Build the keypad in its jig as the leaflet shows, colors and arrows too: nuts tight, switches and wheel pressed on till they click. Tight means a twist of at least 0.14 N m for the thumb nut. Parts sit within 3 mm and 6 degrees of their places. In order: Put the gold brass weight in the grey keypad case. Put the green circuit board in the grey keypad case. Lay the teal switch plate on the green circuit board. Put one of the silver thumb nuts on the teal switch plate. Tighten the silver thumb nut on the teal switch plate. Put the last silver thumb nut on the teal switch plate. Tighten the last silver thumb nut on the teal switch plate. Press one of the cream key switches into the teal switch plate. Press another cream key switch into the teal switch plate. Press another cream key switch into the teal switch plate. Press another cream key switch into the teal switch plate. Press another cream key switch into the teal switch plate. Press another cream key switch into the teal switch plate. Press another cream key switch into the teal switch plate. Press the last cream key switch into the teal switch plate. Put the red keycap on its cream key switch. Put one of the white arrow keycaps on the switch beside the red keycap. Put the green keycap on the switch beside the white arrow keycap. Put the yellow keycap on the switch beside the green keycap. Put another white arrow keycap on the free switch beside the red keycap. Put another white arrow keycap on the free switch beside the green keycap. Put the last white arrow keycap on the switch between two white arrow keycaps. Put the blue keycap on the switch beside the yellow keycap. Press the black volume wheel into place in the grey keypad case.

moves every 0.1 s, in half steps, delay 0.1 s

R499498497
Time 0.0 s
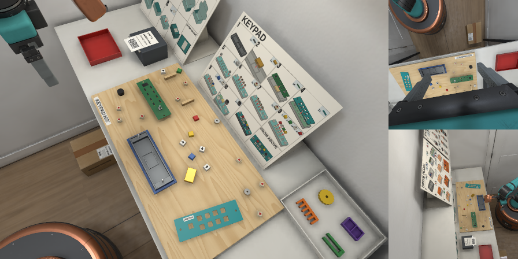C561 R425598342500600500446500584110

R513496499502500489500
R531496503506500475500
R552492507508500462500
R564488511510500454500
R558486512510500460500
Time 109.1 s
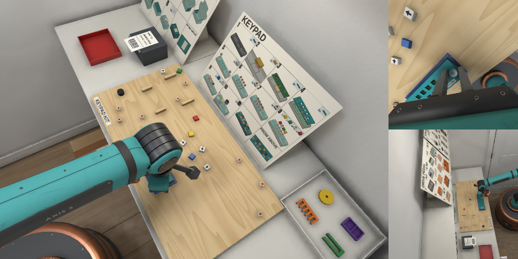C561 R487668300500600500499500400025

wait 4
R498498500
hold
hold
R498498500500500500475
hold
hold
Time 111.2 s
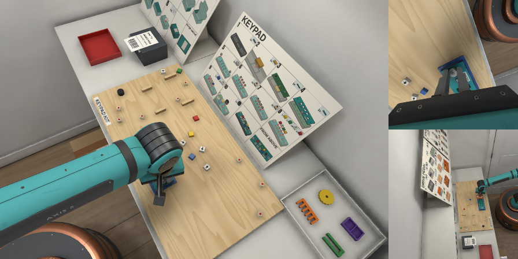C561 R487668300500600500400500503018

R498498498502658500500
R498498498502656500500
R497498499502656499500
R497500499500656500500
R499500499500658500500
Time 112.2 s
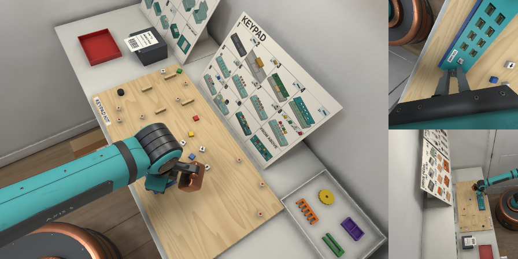C561 R487668300500600500542500591018

R496500502503658501500
R497498500501658502500
R497498500501660501500
R498498499499660502500
R498498499500658500500
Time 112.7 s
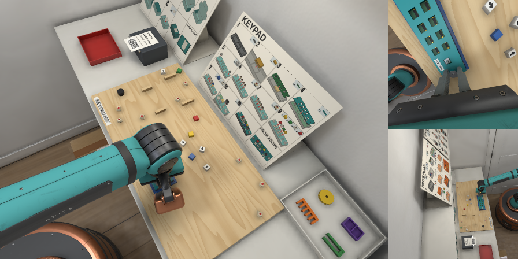C561 R487668300501600501600499499019

R498498498500658502500
R498498498500634502500
R497498499501590502500
hold
R499498498500520500500
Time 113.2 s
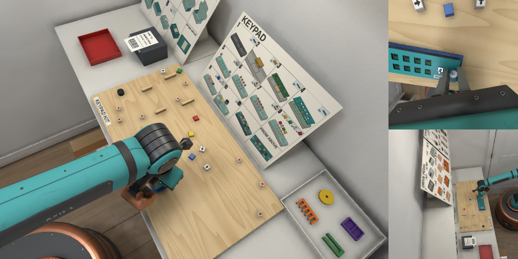C561 R487668300501600500578500437019

hold
hold
hold
hold
R497498500500500500515
R497498500500500500507
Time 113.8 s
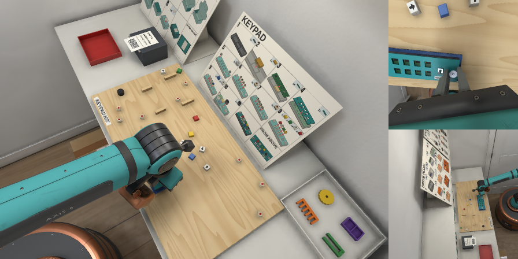C561 R487668300501600500576500435019

hold
hold
R499486498
R500466500
R490452513500492500500
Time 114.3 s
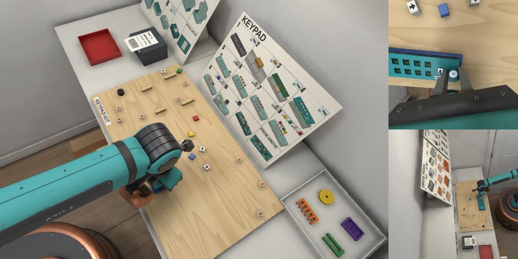C561 R487668300500600500576500435025

R473450539500478500500
R450458568500460500500
R431470593500446500500
R418482605500434500500
R415490610500426500500
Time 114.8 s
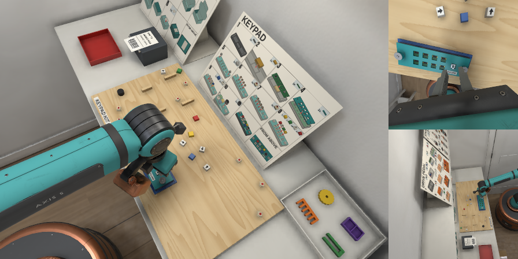C561 R480660310501600500587499451025

R414494611500422500485
R416494611503420501500
R414494613502420501500
R412496614502420502500
R409500612502424500500
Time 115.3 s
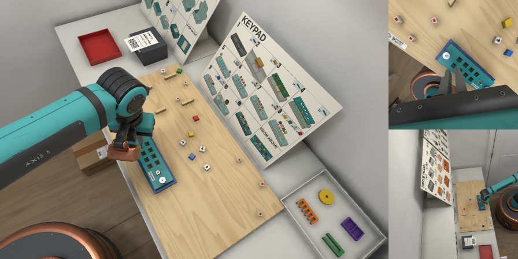C561 R463659334501600500600499506010

R409508606500430500500
R418514590500442500500
R436522570502458501500
R456520546502474501500
R475516524
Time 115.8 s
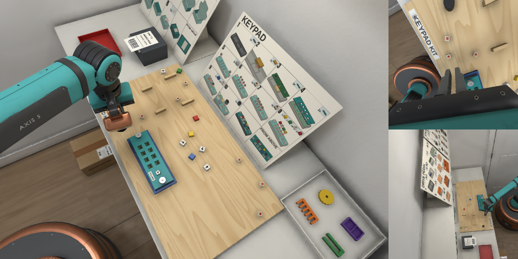C561 R449661350501600500592499540010

hold
hold
hold
hold
R501514498
R504530497
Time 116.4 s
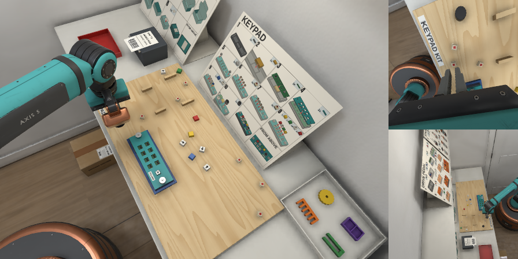C561 R447664352501600500590499543010

R504544497
R503546499
R501536498
hold
R499506497
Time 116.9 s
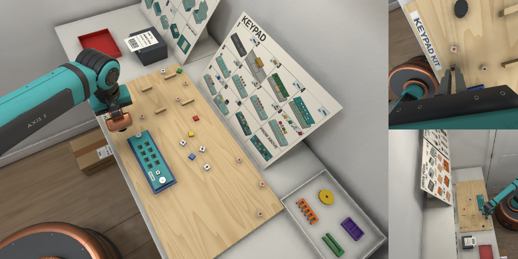C561 R447671353501600500590499543010

hold
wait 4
R500498496
hold
hold
R501496498500500500490
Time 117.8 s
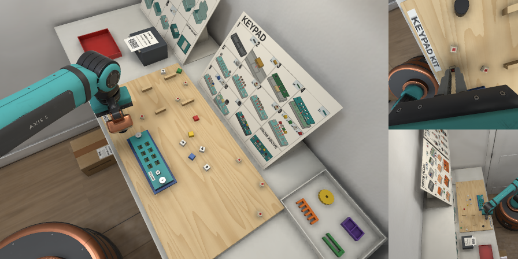C561 R447672352501600500590499543010

hold
hold
R499498497
R499492497
R499484497
R502466496500498500500
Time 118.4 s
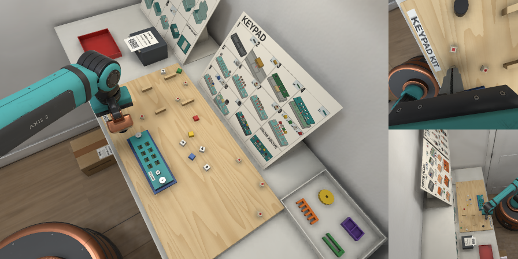C561 R448671352501600500590499543003

R506442492
R526428475500496500500
R552428450500494500500
R577444427500494500500
R594466413500492500500
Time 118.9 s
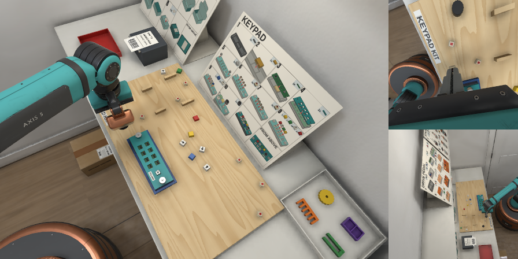C561 R452661348500600500589500546003

R601484406
R602498402500494500500
R587512415500494500500
R562526441
R536532465
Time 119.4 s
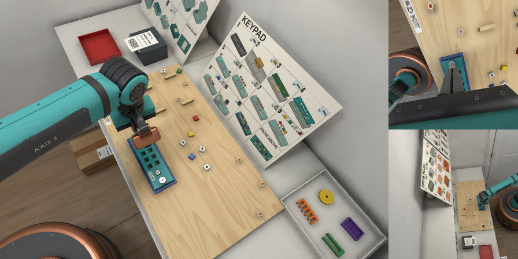C561 R470659332499600501587500549003

R516524484499498497500
hold
hold
hold
hold
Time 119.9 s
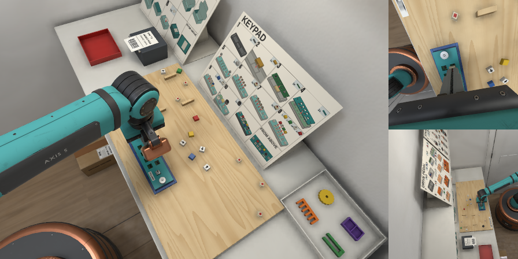C561 R474663329500600500586499550003

R500506500
R501512498
R501518498
R501518498
R499516497
R499516497
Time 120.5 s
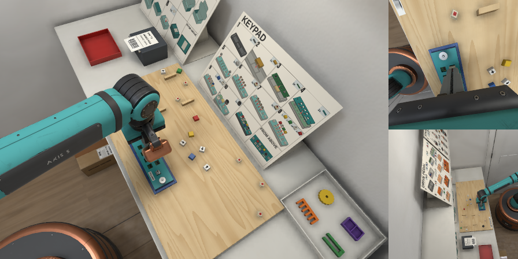C561 R474666329500600501586499550003

hold
hold
R501500498
R501498498
hold
